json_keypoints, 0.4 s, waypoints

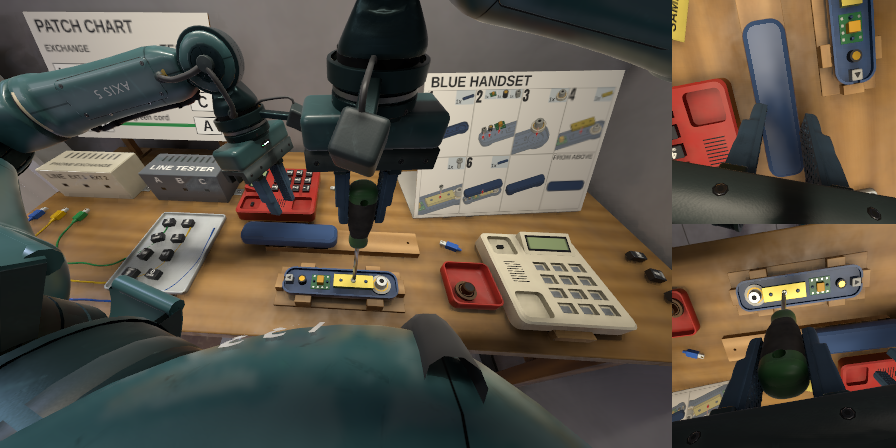R 291 67 208, 2 0 -100, -38 93 -1, 31. L 348 225 126, -2 -24 -97, -100 9 0, 30. Base. Head 21 48. Camera 103 28 395, 63 24 -74, 35 -94 0
{"right": {"points": [288.8, 67.0, 328.1, 301.0, 42.8, 208.4, 281.7, 90.5, 207.8]}, "left": {"points": [350.3, 253.9, 242.4, 323.2, 226.7, 126.0, 372.9, 222.5, 126.1]}, "base": [0.0, 0.0, 0.000], "head": [0.360, 0.836]}

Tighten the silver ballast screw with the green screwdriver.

{"right": {"points": [291.9, 65.2, 327.3, 302.1, 64.5, 207.3, 282.6, 69.9, 207.3]}, "left": {"points": [350.4, 254.0, 242.8, 323.5, 226.8, 126.4, 373.2, 222.6, 126.5]}, "base": [-0.1, -0.1, 0.000]}
